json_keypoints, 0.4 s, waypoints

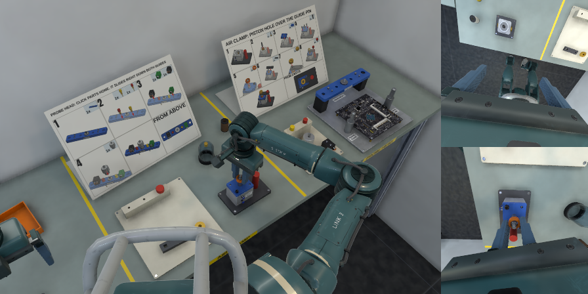R 441 -432 956, 0 0 -100, 96 27 0, 23. L 354 138 1202, 0 0 -100, 0 -100 0, 110. Base. Camera -74 -2 1860, 54 -37 -76, -57 -82 0
{"right": {"points": [440.2, -431.9, 1075.5, 420.0, -437.7, 955.5, 461.3, -426.2, 955.6]}, "left": {"points": [353.8, 137.6, 1321.8, 353.9, 72.5, 1201.8, 353.7, 202.5, 1201.7]}, "base": [0.0, 0.0, 0.000]}

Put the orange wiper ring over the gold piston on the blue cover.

{"right": {"points": [440.2, -431.6, 1054.8, 430.7, -434.4, 934.8, 450.4, -428.9, 934.9]}, "left": {"points": [353.8, 137.5, 1321.5, 353.9, 72.4, 1201.5, 353.8, 202.4, 1201.5]}}
